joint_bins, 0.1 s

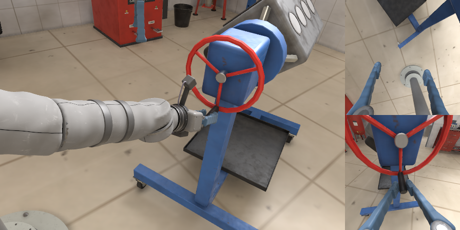R joints 70 2 -107 46 165 0 87, 756 139 817, 61 66 -45, 79 -58 22, 21. L joints 60 61 -51 94 122 -128 84, 528 432 946, 0 0 -100, 20 -98 0, 124. Camera 628 -441 1271, 4 79 -62, 100 1 7

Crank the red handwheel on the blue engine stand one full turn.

127 127 131 119 129 119 129 125 128 127 128 127 128 128 128 255
